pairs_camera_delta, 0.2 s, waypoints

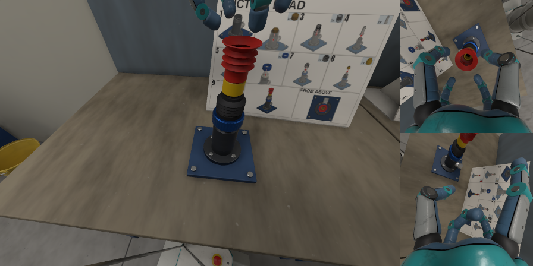R 263 -122 135, -61 21 76, 51 -64 58, 56, tips 0 -35 123, 87 0 115, 0 34 123, 17 0 79. L 46 -136 158, 21 66 73, 15 71 -69, 70, tips 0 41 123, 45 0 124, 0 -42 123, -30 0 121. Base. Head 16 48. Camera 303, 0 -67 -74

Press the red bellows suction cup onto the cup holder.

R: position x=+0 y=+0 z=+0 thumb thumb_x=+0 thumb_y=+0 thumb_z=-1 index index_x=+0 index_y=+0 index_z=+0 middle middle_x=+0 middle_y=-1 middle_z=+0 ring ring_x=+0 ring_y=+0 ring_z=+1 | L: position x=+7 y=+0 z=+0 rotation rx=-1.0 ry=-10.4 rz=+5.7 grip=+1 thumb thumb_x=+0 thumb_y=+0 thumb_z=+0 index index_x=-3 index_y=+0 index_z=+0 middle middle_x=+0 middle_y=+0 middle_z=+1 ring ring_x=-12 ring_y=+0 ring_z=+2 | base forward=-1 left=+0 turn_left=+0.0
